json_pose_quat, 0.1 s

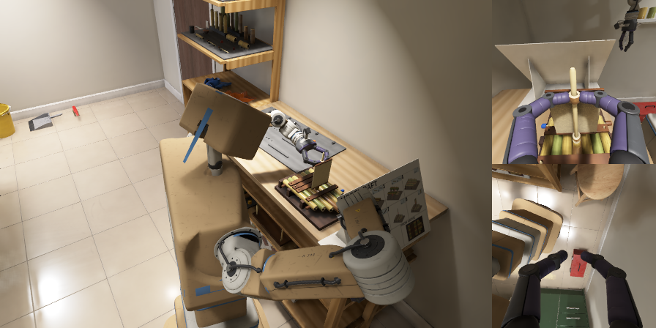R 311 -293 192, -4 -6 -100, 37 -93 4, 20, tips 0 -18 146, 0 18 147. L 505 227 211, 25 -96 -15, -97 -25 0, 10, tips 0 14 129, 0 -12 129. Base. Camera -109 -703 1010, 24 76 -60, 96 -29 1
{"right": {"position": [0.311, -0.293, 0.192], "rotation": [0.027, 0.982, 0.187, -0.024], "gripper": 0.020, "thumb": [0.000, -0.018, 0.146], "index": [0.000, 0.018, 0.147]}, "left": {"position": [0.505, 0.227, 0.211], "rotation": [0.399, 0.599, -0.464, 0.516], "gripper": 0.010, "thumb": [0.000, 0.014, 0.129], "index": [0.000, -0.012, 0.129]}, "base": [0.000, 0.000, 0.000]}

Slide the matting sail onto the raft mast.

{"left": {"gripper": 0.009, "thumb": [0.000, 0.016, 0.129], "index": [0.000, -0.013, 0.129]}}
